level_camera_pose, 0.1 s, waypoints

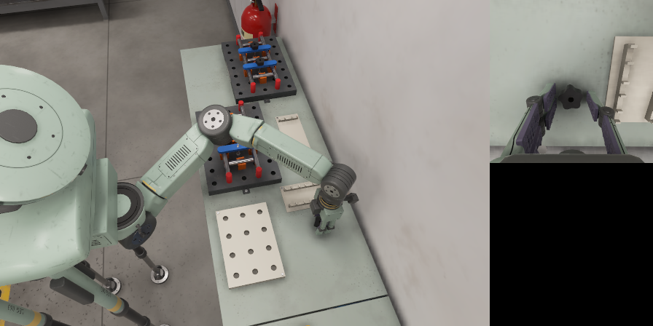R 231 982 426, 0 100 0, -20 0 98, 48. Base. Camera 1006, 0 84 55, 100 0 0
R558745356500600500480500598048 B500500500

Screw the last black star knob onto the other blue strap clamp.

R558745356500600500480500598009
